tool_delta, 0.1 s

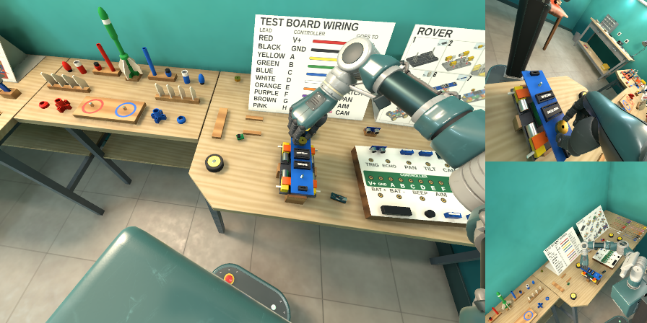R 165 468 361, 0 100 -1, -89 0 -46, 11, tips 15 28 125, 15 66 126, 7 44 74, -10 41 66, -21 40 59. Base. Head 28 58. Camera 1347, 0 85 52, 100 0 0

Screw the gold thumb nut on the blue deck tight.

R499500500500499518489t502521493i503479492m500500497r500500497l500500498 B500500500
